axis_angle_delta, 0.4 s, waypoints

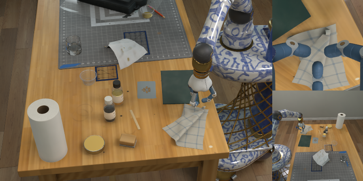R 338 419 57, 0 1 -100, -38 92 1, 24, tips 0 -20 133, 17 10 133, -17 10 132. Camera 700 1675 1353, -6 -72 -69, -99 11 -3

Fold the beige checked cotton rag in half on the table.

position: 6.6 3.3 0.5; rotation: -0.01 0.01 -1.00 31.6; gripper: 2.4; thumb: 0.0 0.0 0.0; index: 0.0 0.0 0.0; middle: 0.0 0.0 0.0
